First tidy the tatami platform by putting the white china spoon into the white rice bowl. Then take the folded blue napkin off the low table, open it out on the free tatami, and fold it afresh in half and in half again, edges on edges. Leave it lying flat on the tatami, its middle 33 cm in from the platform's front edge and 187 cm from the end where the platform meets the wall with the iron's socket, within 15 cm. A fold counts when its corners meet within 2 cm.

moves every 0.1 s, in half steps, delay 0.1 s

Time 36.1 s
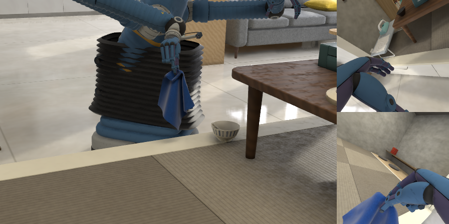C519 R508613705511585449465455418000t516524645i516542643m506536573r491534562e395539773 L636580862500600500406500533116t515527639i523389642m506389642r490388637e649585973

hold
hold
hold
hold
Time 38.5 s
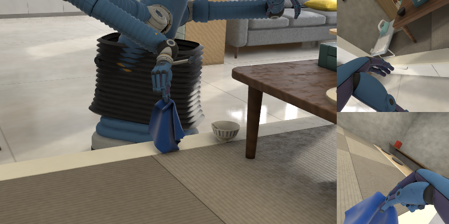C519 R500637686509590457466462414000t516524645i516542643m506536573r491534562e398543767 L636580862500600500406500533116t515527639i523389642m506389642r490388637e649585973

R479552446516500503500
R479550446515500505500
R480548448515500505500
R482546449516500503500
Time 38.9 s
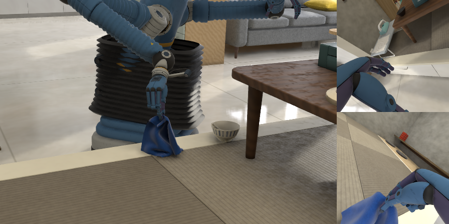C519 R496649675507594468466472410000t516524645i516542643m506536573r491534562e402546763 L636580862500600500406500533116t515527639i523389642m506389642r490388637e649585973

R482544451514500502500
R482544451514500502500
R483544451514500502500
R485544454514500502500
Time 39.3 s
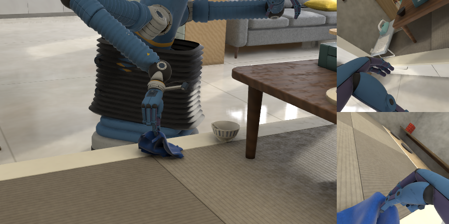C519 R492660665505598479467481407000t516524645i516542643m506536573r491534562e407550757 L636580862500600500406500533116t515527639i523389642m506389642r490388637e649585973

R483542453513500504500
R483542453513500504500
R485542454514500502500
R483542453514500502500
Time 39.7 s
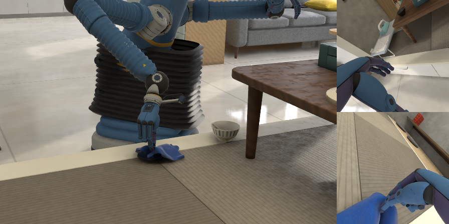C519 R488671655502599490467491406000t516524645i516542643m506536573r491534562e413555752 L636580862500600500406500533116t515527639i523389642m506389642r490388637e649585973

R484540456513500504500
R490528465510500503500
R494514479504500501500
R496502493
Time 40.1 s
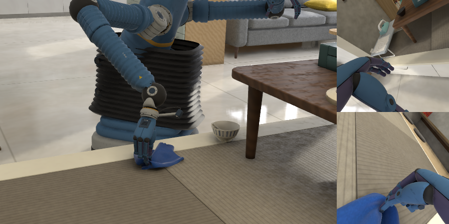C519 R485680646500600500467500405000t516524645i516542643m506536573r491534562e418562746 L636580862500600500406500533116t515527639i523389642m506389642r490388637e649585974

R496498499500500500500
hold
hold
hold
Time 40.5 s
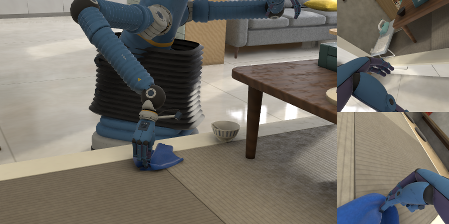C519 R485681645500600501468501405000t516524645i516542643m506536573r491534562e419563746 L636580862500600500406500533116t515527639i523389642m506389642r490388637e649585974

Ri501494497
Rt499503500i500501498m501499500r500499502
Rt499498500i499513500m500498504r500498506
Rt499495500i499520500m500498505r500499507
Rt498494500i499518501m500499506r500499506
Rt498497500m500499504
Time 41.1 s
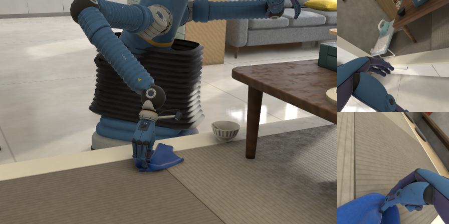C519 R485681645500600501468501405007t517522645i515554642m506534575r491532567e419563746 L636580862500600500406500533116t515527639i523389642m506389642r490388637e649585974

Ri500503500m500500503
Rm500500503
hold
hold
R500482500t499498500i500502500
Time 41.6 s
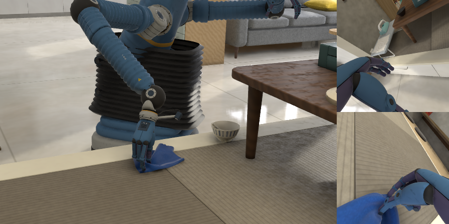C519 R485681645500600500468500405015t516519645i515564643m506534578r491532570e419563746 L636580862500600500406500533116t515527639i523389642m506389642r490388637e649585974

R499464502t499494500i500505500
R499436504t499491499i500509499
R497418511500498500500t499492499i500508500e480480517
R493412529500494500500
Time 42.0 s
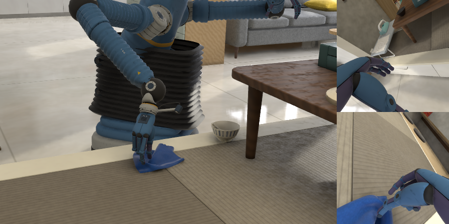C519 R485672645500600500468500405025t516512644i515571642m506533579r491532570e417560747 L636580862500600500406500533116t515527639i523389642m506389642r490388637e649585974

R491424552500490500500
R485444571500486500500
R481462582500484500500t499499500
R482474588502482501500
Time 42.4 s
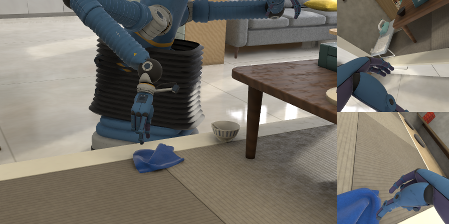C519 R482659657500600500475500403029t516510644i515574643m506534579r491532570e409550756 L636580862500600500406500533116t515527639i523389642m506389642r490388637e649585974

R480480592502482499500e461462547
R480480592502482499500e460466549
R480480588501484498500e465468548
R486486567500488500500e479478535
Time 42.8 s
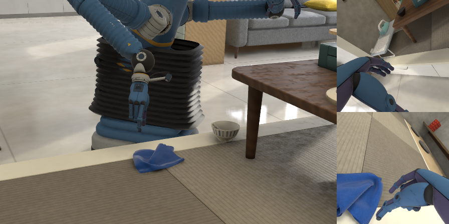C519 R478655676500600500488500401030t516509644i515574643m506533579r491532570e400539768 L636580862500600500406500533116t515527639i523389642m506389642r490388637e649584973

R491490543502492501500e490488520
R496494522
hold
hold
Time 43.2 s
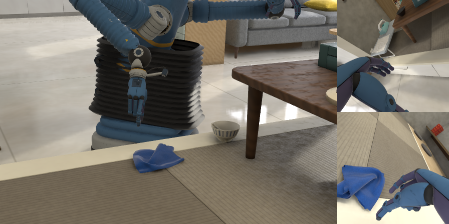C519 R477654683500600500493500400030t516509644i515574643m506533579r491532570e396535774 L637580862500600500406500533116t515527639i523389642m506389642r490388637e649585973

hold
hold
R507500496500504500500t499503500i500496500
R518504489500510500500t499505500i500494500
R536514477500520500500i500494500
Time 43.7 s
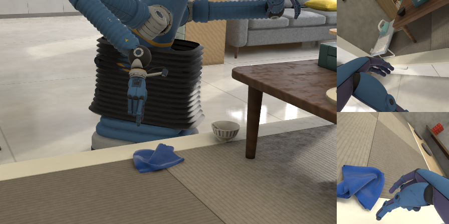C519 R477654683500600501492501400029t516510644i515573643m506534579r491532570e396536774 L636580862500600500406500533116t515527639i523389642m506389642r490388637e649585973

R550522465500530500500t499505500i500494499
R560528462500534500500t499505500i500495500
R560526462500534500500t499502500i500498499
R560524462500534500500t499504500i500496499m501500498r500500498
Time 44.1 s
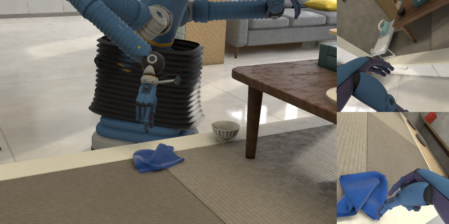C519 R487659677500600501473501404019t516516644i515565642m506534579r491532570e405544762 L636580862500600500406500533116t515527639i523389642m506389642r490388637e649585973

R560524462500534500500t499502500i500499500m501500501r500499500
R560526462500534500500t499504501i500497500m501500500r500500499e560584434
R557528463500534500500t498501500i500501501m500499502r500500501
R552534466498530499500r500500501
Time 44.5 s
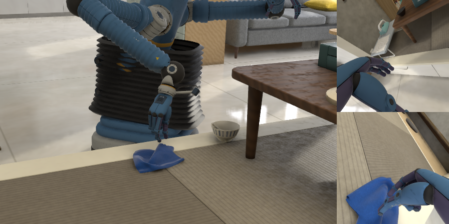C519 R500665668501600502450502413016t517518645i515563642m507535579r491531570e416558749 L637580862500600500406500533116t515527639i523389642m506389642r490388637e649585973

R544542473498524499500
R528542483499514502500
R513538491499508502500
R502534499
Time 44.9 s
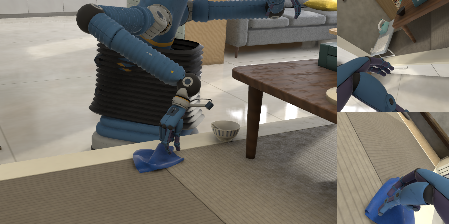C519 R509674662501600502435503424017t516518645i515563642m506535580r491531570e426571741 L637580862500600500406500533116t515527639i523389642m506389642r490388637e649585974

R499532502
R499524502
R500514500
hold
